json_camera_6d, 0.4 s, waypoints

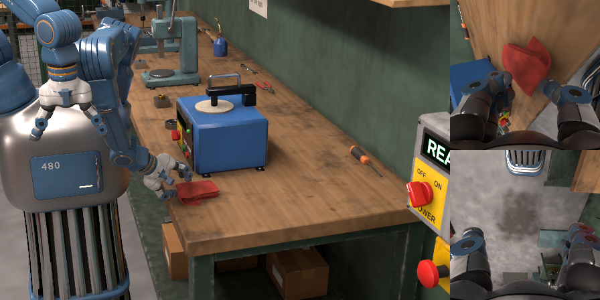R -337 -45 1305, 0 92 40, 96 -11 25, 115, tips 0 -72 116, 15 70 117, -15 70 117. L -137 94 1735, 60 44 67, -54 84 -6, 35, tips 0 31 116, 15 -27 119, -15 -26 119. Camera 1682, 0 -92 -40
{"right": {"position": [-0.337, -0.045, 1.305], "rotation": [-0.272, -0.381, 0.883, 0.962, -0.108, 0.250], "gripper": 0.115, "thumb": [0.000, -0.072, 0.116], "index": [0.015, 0.070, 0.117], "middle": [-0.015, 0.070, 0.117]}, "left": {"position": [-0.137, 0.094, 1.735], "rotation": [0.591, 0.326, -0.738, -0.541, 0.839, -0.063], "gripper": 0.035, "thumb": [0.000, 0.031, 0.116], "index": [0.015, -0.027, 0.119], "middle": [-0.015, -0.026, 0.119]}}

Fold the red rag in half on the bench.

{"right": {"position": [-0.336, -0.046, 1.305], "rotation": [-0.272, -0.381, 0.884, 0.962, -0.108, 0.250], "gripper": 0.115, "thumb": [0.000, -0.072, 0.116], "index": [0.015, 0.070, 0.117], "middle": [-0.015, 0.070, 0.117]}, "left": {"position": [-0.107, 0.070, 1.691], "rotation": [0.588, 0.325, -0.741, -0.692, 0.677, -0.252], "gripper": 0.070, "thumb": [0.000, 0.047, 0.116], "index": [0.015, -0.045, 0.117], "middle": [-0.015, -0.046, 0.118]}}
